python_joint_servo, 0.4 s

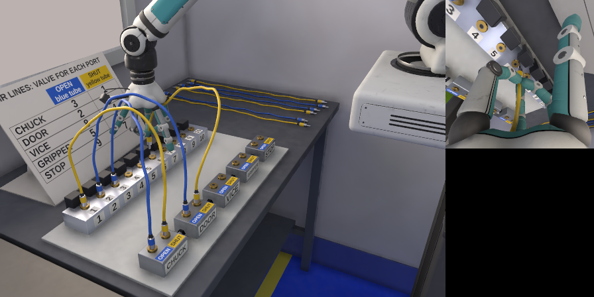R joints -14 56 76 1 48 105, 683 156 972, -1 0 -100, -2 -100 0, 2, tips 0 -8 133, 98 -32 141, 6 6 132, -5 9 132, -91 -30 144. Torso joints 840. Base. Camera 54 900 1442, 42 -77 -47, -88 -47 -1
arm.servo_j([-0.242, 0.985, 1.329, 0.009, 0.829, 1.825])
arm.gripper.move(0.002)
arm.move_thumb(0.000, -0.008, 0.133)
arm.move_index(0.098, -0.032, 0.141)
arm.move_middle(0.006, 0.006, 0.132)
arm.move_ring(-0.005, 0.009, 0.132)
arm.move_little(-0.091, -0.030, 0.144)
torso.move(0.840)
base.move(0.000, 0.000, 0.000)

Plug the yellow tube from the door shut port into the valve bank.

arm.servo_j([-0.193, 0.952, 1.332, 0.139, 0.911, 2.147])
arm.gripper.move(0.000)
arm.move_thumb(0.000, 0.007, 0.118)
arm.move_index(0.100, -0.033, 0.139)
arm.move_middle(-0.004, -0.005, 0.120)
arm.move_ring(0.003, -0.005, 0.120)
arm.move_little(-0.090, -0.029, 0.145)
